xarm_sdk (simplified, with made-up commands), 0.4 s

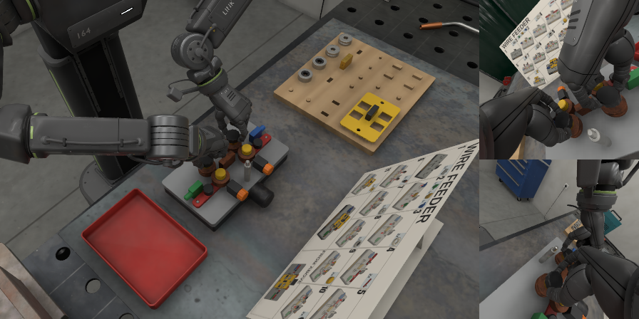R 515 -53 101, 0 -1 -100, -17 98 -1, 14, tips 13 21 104, 16 58 106, 6 37 53, -8 34 48, -18 34 44. L 506 32 100, 0 -1 -100, -97 -26 1, 14, tips 13 -22 104, 14 -59 105, 5 -37 53, -8 -34 48, -18 -34 43. Base. Camera 905 -339 778, -41 40 -82, 70 71 0
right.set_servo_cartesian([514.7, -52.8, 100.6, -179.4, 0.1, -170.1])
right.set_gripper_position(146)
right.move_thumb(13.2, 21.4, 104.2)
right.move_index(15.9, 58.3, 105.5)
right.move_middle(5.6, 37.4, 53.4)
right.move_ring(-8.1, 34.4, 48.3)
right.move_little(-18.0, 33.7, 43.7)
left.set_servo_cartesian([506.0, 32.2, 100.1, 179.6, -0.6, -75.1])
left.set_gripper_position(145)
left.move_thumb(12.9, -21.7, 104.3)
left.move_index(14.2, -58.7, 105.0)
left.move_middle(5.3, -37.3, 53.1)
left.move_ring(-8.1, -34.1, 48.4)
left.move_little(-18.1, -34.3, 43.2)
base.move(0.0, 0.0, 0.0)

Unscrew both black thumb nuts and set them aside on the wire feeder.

right.set_servo_cartesian([514.8, -53.5, 100.9, -180.3, -0.1, -154.4])
right.set_gripper_position(1)
right.move_thumb(14.7, 41.4, 97.9)
right.move_index(16.6, 33.8, 97.1)
right.move_middle(5.6, 37.5, 52.3)
right.move_ring(-8.1, 35.5, 47.2)
right.move_little(-18.0, 34.9, 42.6)
left.set_servo_cartesian([506.5, 31.6, 101.4, 180.3, 0.3, -59.6])
left.set_gripper_position(0)
left.move_thumb(17.7, -44.8, 96.8)
left.move_index(16.1, -37.5, 98.0)
left.move_middle(5.3, -37.5, 52.7)
left.move_ring(-8.1, -35.3, 47.3)
left.move_little(-18.1, -35.4, 43.2)
base.move(-0.1, 0.0, 0.0)
